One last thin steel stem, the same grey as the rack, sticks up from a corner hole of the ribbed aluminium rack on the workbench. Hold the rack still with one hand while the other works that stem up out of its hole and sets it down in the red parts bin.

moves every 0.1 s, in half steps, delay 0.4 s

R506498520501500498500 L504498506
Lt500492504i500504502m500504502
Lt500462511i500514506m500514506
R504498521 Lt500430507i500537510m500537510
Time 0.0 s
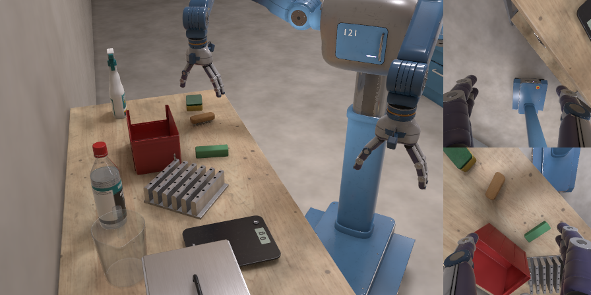C531 R474652603499600504587502451126t500425646i512574647m488574647e498571680 L590652470500600500414500551126t500575645i512426647m488426647e630559539

Lt500406490i500558508m500558508
Lt500418476i500547505m500547505
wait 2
Li500509499m500509499
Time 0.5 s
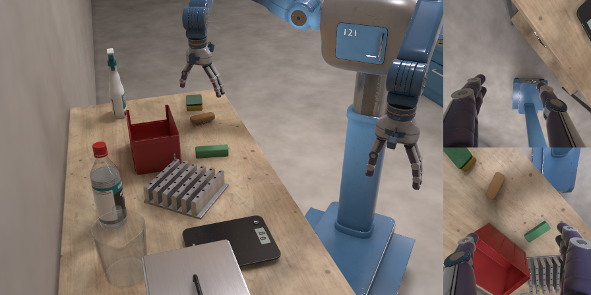C531 R474652604501600505587501450126t500425646i512574647m488574647e498571680 L590652470500600500414500551067t500530656i512446654m488446654e630559538

Rt500501500i500499500m500499500 Lt500484489i500510499m500510499
R503498512500496500500t500512500i500488500m500488500 L495500511498506504500
R497498497502490501500 L482504516500514511500
R490500474501482503500t500511499i500489499m500489499 L462508527498526519500t500486490
R484502452503472503500t500507499i500490499m500490499 L445512537497536527500t500485490
R478504430506464507500t500506500i500489500m500489500 L429518548496546535500t500486490
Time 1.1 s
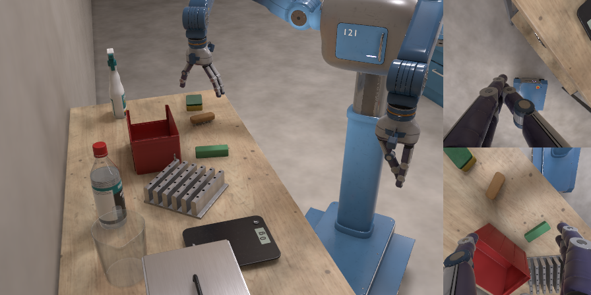C531 R474652603501600505587501451126t500426646i512573647m488573647e498570679 L590652470500600500414500551000t500478643i512475658m488475658e630559539

R474506415508458508500t500506500i500488500m500488500 L418520554494552539500t500485490
R471508405508456508500t500506500i500488500m500488500 L414520559493554541500t500487491
R474508404508456508500t500507500i500488500m500488500 L412520562491554542500t500485490
R474510404508456506500t500508500i500488500m500488500 L410522568488556543500t500487491
R473512406508456506500t500509500i500488500m500488500 L410520568487554545500t500486490
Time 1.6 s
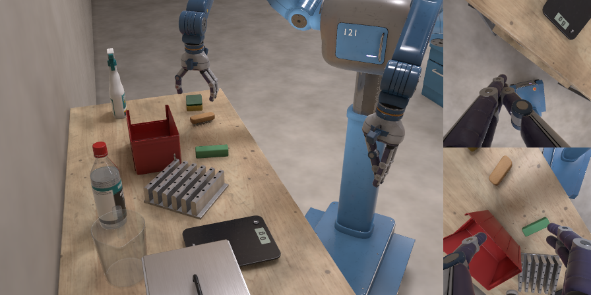C531 R469653590496600509596507472095t500441646i512554647m488554647e506551647 L576656478479598500434486574000t500478643i512474658m488474658e627556543

R476518415508460506500t500509500i500488500m500488500 L412520567485552544500t500487491
R477522422507462503500t500509500i500488500m500488500 L414522567484550547500t500486490
R480530435507466503500t500509500i500488500m500488500 L414522572481550549500
R486538452506470502500t500511500i500488500m500488500 L414520572479546550500
R493540475506478501500t500512500i500488500m500488500 L417520571477544549500
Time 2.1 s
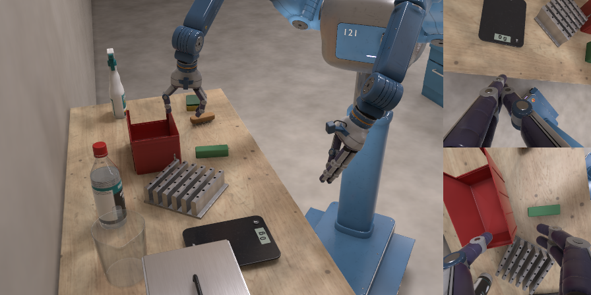C531 R462656566487598515599512507070t500451646i512538647m488538647e513555618 L554661491451587507477479595000t500477643i512474658m488474658e620559545

R498532490504486500500t500512500i500495500m500495500 L421522572474542550500
R500520500502492501500t500512500i500495500m500495500 L423522573472540553500
R504508506t500512500i500496500m500496500 L425522572470538555500
Rt500507500i500499500m500499500 L430526572470534555500
R509504515503500499500t500508498i500492498m500492498 L433528569468530554500
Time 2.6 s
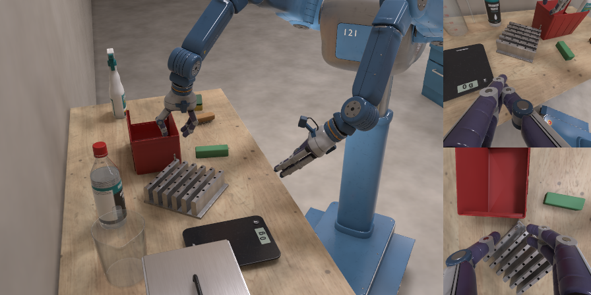C531 R457666549481597518592511537035t500467646i512520647m488520647e515572600 L529667508425563520527501596000t500477643i512474658m488474658e608572547

Rt500505500i500499500m500499500 L440528563467524551500
Rt500509497i500493498m500493498 L446532559465520550500
R513508521t500516494i500488496m500488496 L459530550468516543500
Rt500500501i500502501m500502501 L474524539475510533500
L489514526484504521500
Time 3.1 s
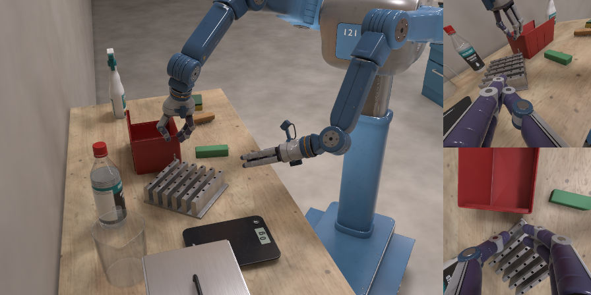C531 R455667547480596516591513539016t500481645i512514646m488514646e515573599 L510674524411533532544543579000t500477643i512474658m488474658e601594547

L499502517
Ri500504501m500504501
hold
Rt500499500
hold
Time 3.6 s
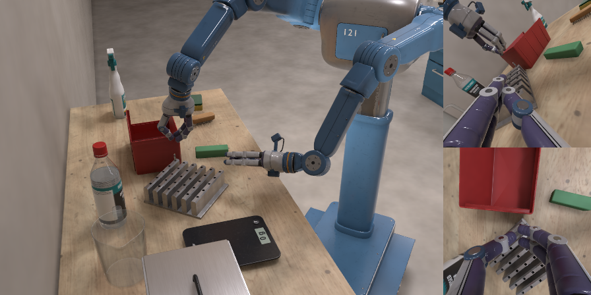C531 R455667547480597516591513539009t500486645i512513646m488513646e515573599 L501681532408515536535570562000t500477643i512474658m488474658e600611548

hold
R514506519 L506490511
hold
R514506519
hold
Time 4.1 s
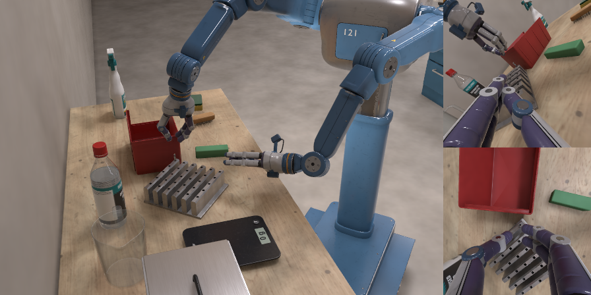C531 R455667547480596517591513539014t500484646i512515647m488515647e515573599 L501681532408515535535570562000t500477643i512474658m488474658e600611548

hold
R512524518 L500504515500502500500
R510540517 L496516520
R510554517 L492524523502502501500
R510558517505500498500 L492522525
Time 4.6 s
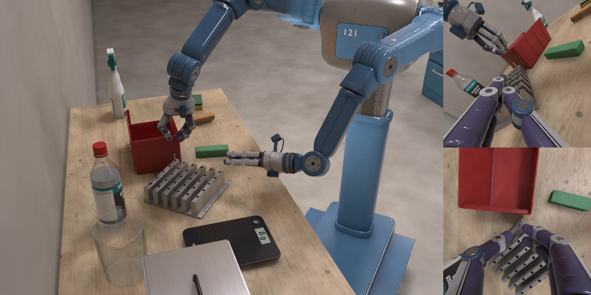C531 R456667548480596517591513539014t500484646i512515647m488515647e515573599 L501681532408515535535570562000t500477643i512474658m488474658e600610548

R512556518 L495518522
R514550519 L501510518
R515540522 L508502517500502500500
R515534522503500497500 L513496516
R516530522 L515492515
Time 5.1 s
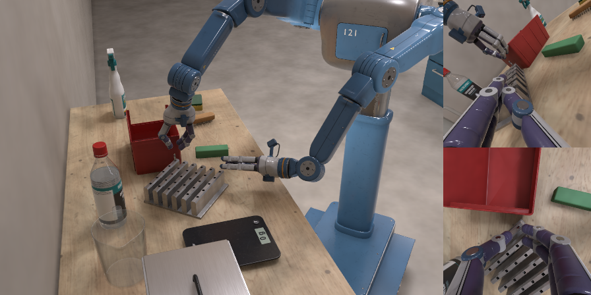C531 R455676547480596518591512539014t500484646i512515647m488515647e514580597 L497687535408514536536570562000t500477643i512474658m488474658e601621550

R516530522
R516522522 L515490515
hold
Lm500512499
Lm500514498
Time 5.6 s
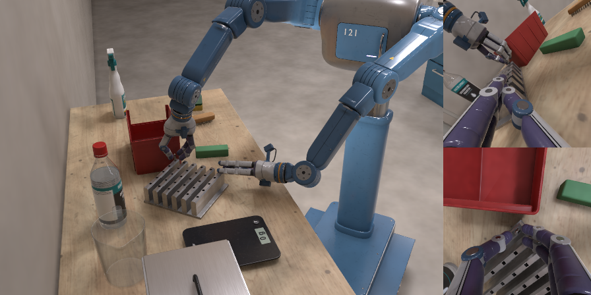C531 R455684547480596517591512539014t500484646i512515647m488515647e514585596 L496690535408514537536570562000t500477643i512474658m488473658e602627551

Lm500517497
Lm500521497
R516514524
R514514523 Lm500516498
hold
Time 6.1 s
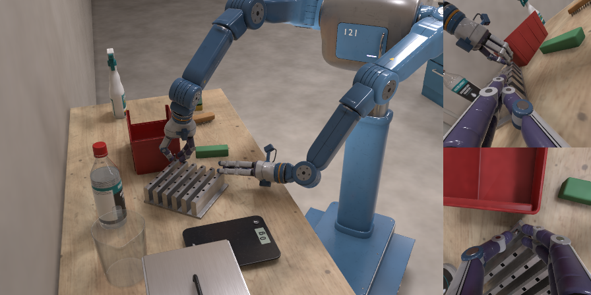C531 R455684547480596517591512539014t500484646i512515647m488514646e514586595 L496690535408514537536570562000t500477643i512474658m488473658e602627551

Rm500501500 Lm500512499
R518514523 Lm500513498
Lm500516498
Lm500520497
R519512526 Lt500486490m500520497
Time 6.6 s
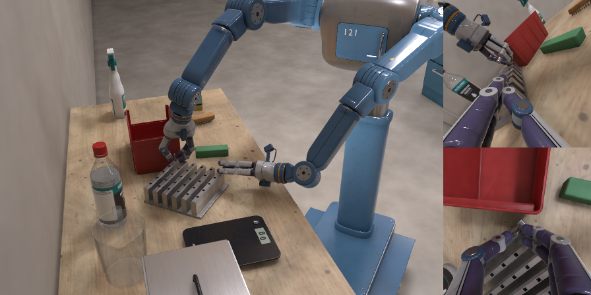C531 R455685547480596517591512539014t500484646i512515647m488515647e514586595 L496690535408514537536570561000t500477643i512474658m488474658e602627551

Rt500505500i500494500m500496501 Lm500522496
R518512523 Lm500524495
Rt500505500m500495500 Lm500526495
Rt500506500i500494500m500494500 Lm500513498
Rt500505500i500494500m500494500 Lm500510499
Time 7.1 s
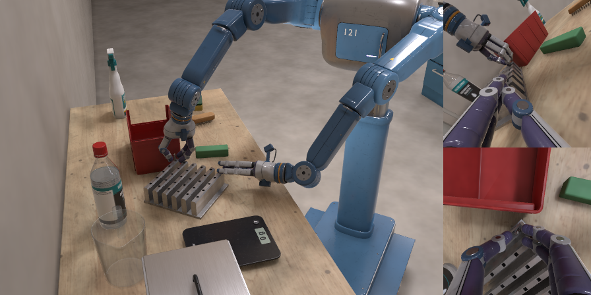C531 R455684547479596517591513539014t500484646i512515647m488515646e514586595 L496690535408514537536570561000t500477643i512474658m488474658e602627551

Rt500505500m500494500
R518510525t500503498i500497498m500498498 Lm500512499
R518508525t500505497i500496497m500497498 Lt500486490m500515498
R518506525i500495497 Lt500487491m500517498
R518502525t500506498i500493498m500497499 Lt500486490m500519497
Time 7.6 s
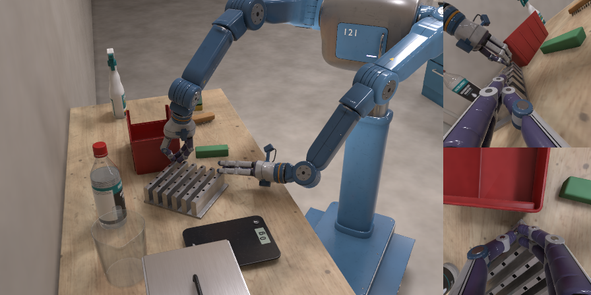C531 R455684547479596517591513539000t500491646i512507648m488507647e514586595 L496690535408514537536570561000t500477643i512474658m488474658e602627551

R518494525 Lt500487491m500521497
R518488525t500505499 Lt500486490m500523496
R516482522i500493497 Lt500487491m500525495
R516476522 Lt500486490m500527494
R516466522 Lt500487491m500517497
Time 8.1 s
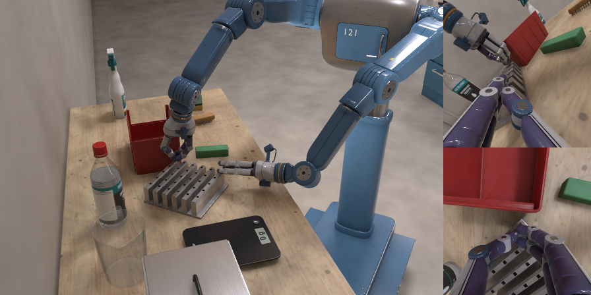C531 R455682547479596517591513539000t500493645i512507647m488504645e514584596 L496690534408514537536570561000t500477642i512474658m488474658e602627551

R516458522 Lt500486490m500510499
R516452522 Lt500487491
R516450522 Lt500486490m500510499
R516452522 Lt500487491m500513498
R516460522 Lt500487490m500516498
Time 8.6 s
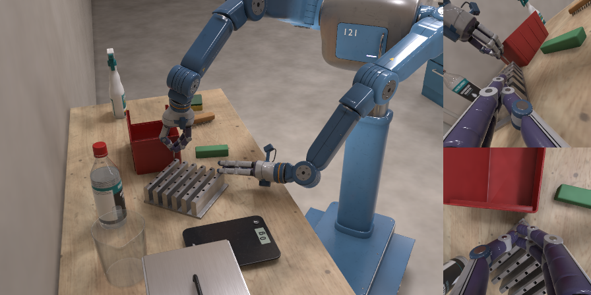C531 R454672546479596516591513539000t500493646i512507647m488504645e515577598 L496690534408514537536570561000t500477642i512474658m488475658e602627551

R516472522 Lt500487491m500518498
R515482522 Lm500520497
R515496520 Lm500522496
R515506520 Lm500524495
Lm500517497
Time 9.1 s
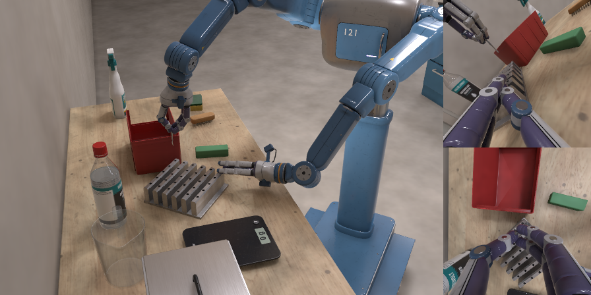C531 R455656547479596517591513539000t500493646i512507647m488504645e516569601 L496690535408514537536570562000t500476642i512474658m488474658e602627551

Lm500511499
Lm500510499
hold
R511510520 Lm500513498
R503504529504506500500 Lm500516498
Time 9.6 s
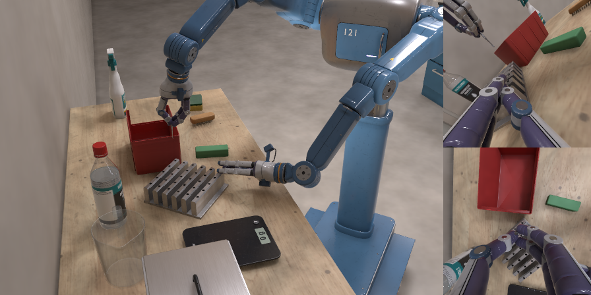C531 R455653547480596517591512539000t500493646i512507647m488504645e517568601 L496690534408514537536570561000t500476642i512474658m488475657e602627551

R494496543503514503500 Lm500517498
R482492562506524507500 Lm500520497
R471492577508532508500 Lm500521497
R461498590507536509500 Lm500524496
R456508596506538511500 Lm500516498
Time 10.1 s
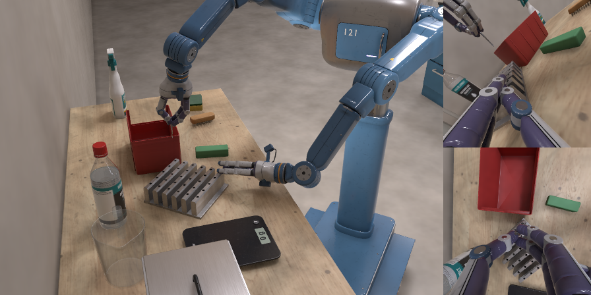C531 R454652548479596518592513537000t500493646i512507647m488504645e516567603 L496690534408514537536570562000t500476642i512474658m488474658e602627551

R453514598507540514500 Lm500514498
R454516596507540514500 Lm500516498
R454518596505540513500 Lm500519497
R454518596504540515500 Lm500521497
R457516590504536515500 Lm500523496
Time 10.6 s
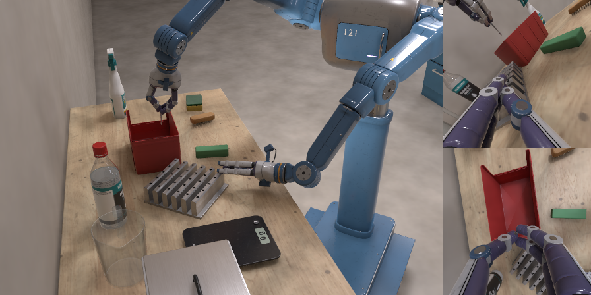C531 R444650564477594525597520513000t500493646i512507647m488504645e511565610 L496690534408514537536570561000t500476642i512474658m488474658e602627551

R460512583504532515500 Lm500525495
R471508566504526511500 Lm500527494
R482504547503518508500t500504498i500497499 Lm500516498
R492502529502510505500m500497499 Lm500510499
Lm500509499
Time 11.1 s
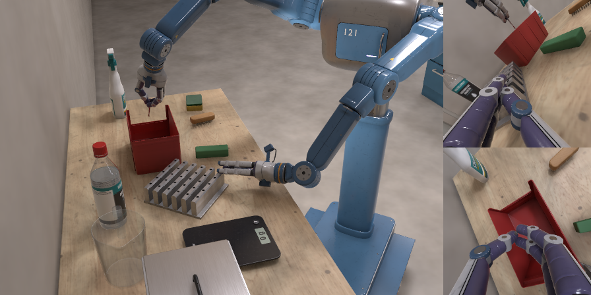C531 R430655588477590537592533478000t500495645i512504646m488504645e501569622 L496690535408514537536570561000t500476642i512474658m488475658e602627551

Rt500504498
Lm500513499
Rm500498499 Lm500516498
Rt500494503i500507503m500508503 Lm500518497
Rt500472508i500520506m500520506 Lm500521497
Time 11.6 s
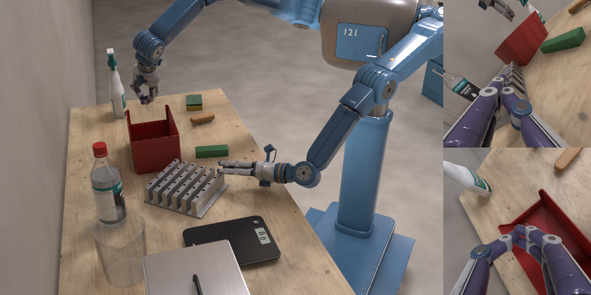C531 R426657595477589540588537469000t500495645i512504646m488504646e499571624 L496690535408514537536570561000t500476642i512474658m488473658e602627551

Rt500446505i500548505m500548505 Lm500522496
Rt500440499i500563498m500563499 Lm500525495
Rt500461496 Lm500528494
Rt500477494i500531494m500531494 Lm500519497
Rt500488496 Lm500512499
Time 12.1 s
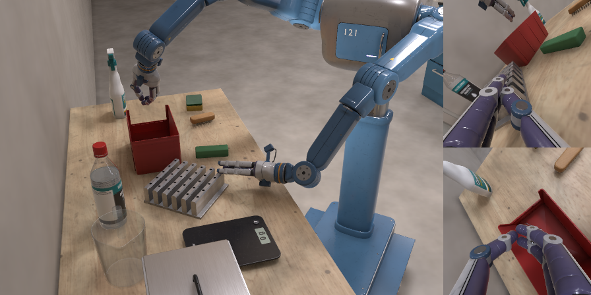C531 R426657595477589540588537469016t500481650i512514650m488515650e499571624 L496690534408514537536570561000t500476642i512474658m488474658e602627551

Lm500510499
hold
R504496511500500500500t500504499i500495499m500495499 Lm500517498
R504498511499490497500t500512500i500489500m500488500 L524490519503500497500m500521497
R504500511499480493500i500489500 L528474512501498498500m500523496
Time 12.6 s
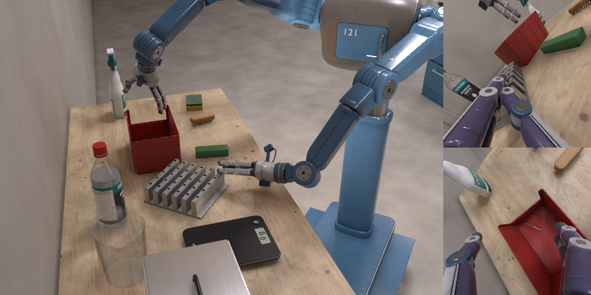C531 R426657595477589540588537469126t500429647i512572647m488573647e499571624 L496690534408514537536570561000t500476642i512474658m488474658e602627551

R504500511496468489500t500510500i500489500m500489500 L531458505m500525495
R505502513495458487500t500507499i500489499m500489499 L538444499m500518497
R507502514494450484500t500506499i500489499m500489499 L554440497501502494500m500514498
R507504514493448482500t500505500i500489500m500489500 L566432494498502490500i500510499m500513498
R506506511493446482500t500506500i500488497m500488497 L570426489497500488500
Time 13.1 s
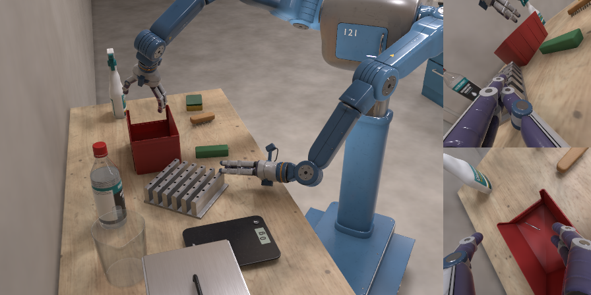C531 R426657595476590537592534478109t500436646i512563647m488562647e499569627 L498688534408515536535571562000t500478643i512475658m488477658e601618549

R506510511493446482500t500507500i500487493m500487493 L570424484497502488500
R506514511493446482500t500508500i500487489m500487489 L568424484497502488500
R505516509491446481500t500509499i500487487m500487487 L569424482496502489500i500511499
R507520509493448482500t500509496i500489490m500489490 L567426481496502489500
R507528509493446482500t500509492i500490494m500490494 L566428483496504489500
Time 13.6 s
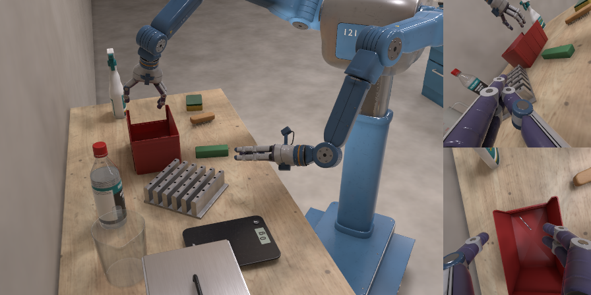C531 R427659594477595521597520516087t500444646i512548646m488548646e498567635 L510674530408521534538570561000t500478643i512475658m488477658e601595547

R507532509492450483500t500509489i500491498m500491498 L556440487498502490500i500514498
R507530509493458486500t500512488i500489500m500489500 L541454491499502493500
R506520511496468489500t500511491i500495500m500495500 L526468496500502496500
R506508511t500509495i500495500m500495500 L513484501i500510498
Rt500506498i500497500m500497500 Li500509499
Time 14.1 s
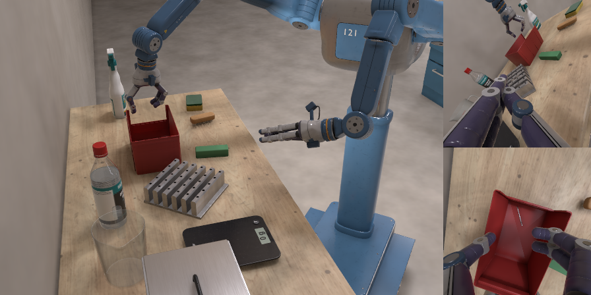C531 R427666593488599504577507563051t500459641i512527631m488527631e494572640 L529654523411532533546568557000t500478643i512475658m488477658e610567548

Rt500505500
Rt500508500 Li500509499
Rt500506500 Lt500485489
Rt500505500 Lt500485490
R507494514t500500499i500499500m500499500 L501498507i500509499
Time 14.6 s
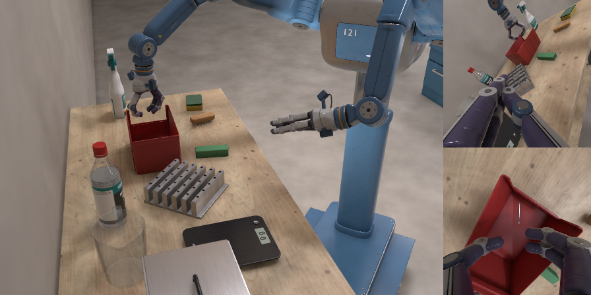C531 R428670593494600499564504577028t500473629i512518631m488518631e493574640 L533649521412535533548567557000t500478643i512476658m488477658e613563549

Rt500501499i500497499m500497499
Ri500499499m500499499
Rt500503499i500498499m500498499 Lt500486490
Rt500502500i500501500m500501500 L501498507t500485490
R505496513t500502501
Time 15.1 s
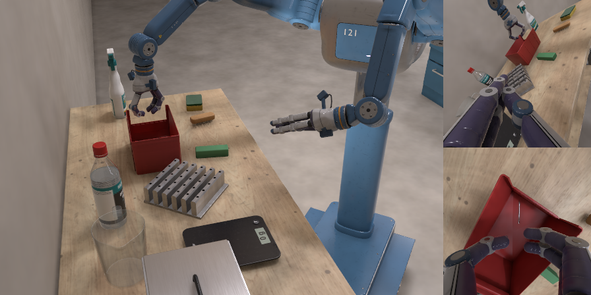C531 R428670593494600499564504576020t500479629i512517631m488517631e493574640 L533649521412535533548567557000t500478643i512476658m488477658e613563549

R505504513e501536452 L501506507e500540476
R505516513e501550452 L501518507t500486490e500554476
R506530511e501564452 L502532505t500485490e500570476
R504542511e500574450 L500544504e500580474
R504554511e499580447 L500556504e497588471
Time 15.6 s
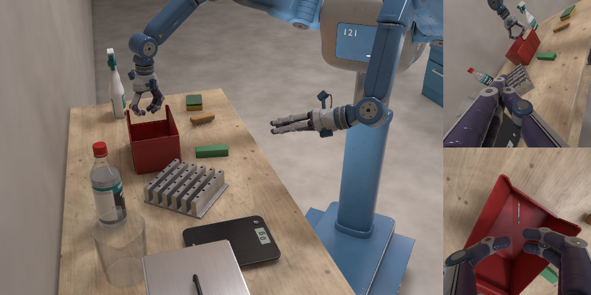C531 R428670593494600499564504576017t500482629i512516630m488516630e493574640 L533649521412535533548567557000t500478643i512476658m488477658e613563549

R504548511e500576450 L500550504500500500500t500486490e499582471
R506544511e499574452 L502546505t500485490e500580474
R506538511e500572454 L503540508e500576476
R508540512e500574454 L503542508e500578476
R506540511e500572454 L502542505t500486490e500578476
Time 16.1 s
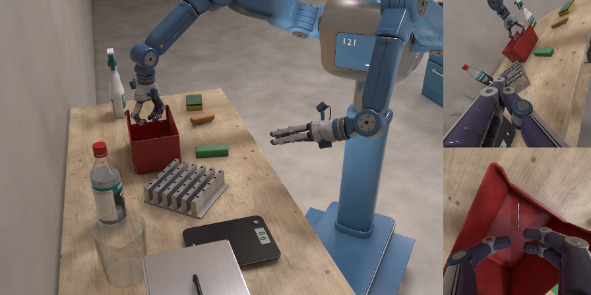C531 R428682593494600500564504576017t500482630i512516630m488516630e493586639 L533661521412535533548566557000t500478643i512476658m488477658e613576548

R504540511e500572454 L500542504t500485490e500578476
R504540511e500572454 L500542504t500486490e500576476
R504536511500500500500e499570456 L502538505t500485489e499574478
R506530511e500566459 L502530505t500486490e502570479
R506514511e502554460 L501516507t500484489e502556481
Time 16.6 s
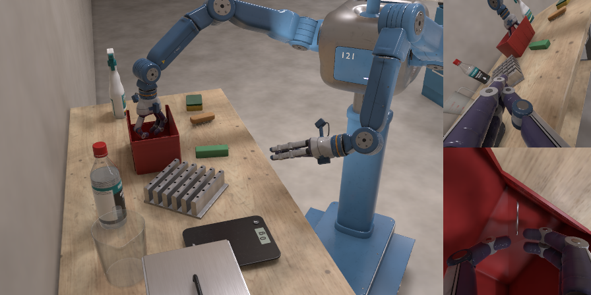C531 R428693593494600499564504576017t500482630i512516630m488516630e493598639 L534673521412535533548566557000t500478643i512476658m488477658e613587548

L501504507t500485490
Lt500484489
Lt500486490
Lt500485490
Lt500486490
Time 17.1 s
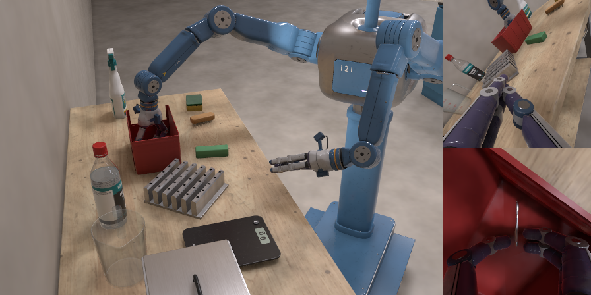C531 R428701593494600499564505577017t500482630i512516630m488516630e493606640 L533681521412535533548566557000t500478643i512476658m488477658e613595549

Lt500485489
R504498511 Lt500486490
R504500511 Lt500484489
R506500511 Lt500485490
R506500511 Lt500484489
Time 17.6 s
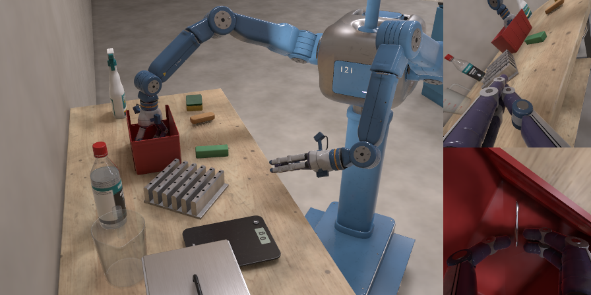C531 R428701593494600499564504577017t500482630i512516630m488516630e493605640 L533681521412535533548566557000t500478643i512476658m488478658e613595548

Lt500486490
R504500511 Lt500485490
Rm500501501 Lt500486490
Rt500505500i500496501m500496501 Lt500485489
L500498504t500486490
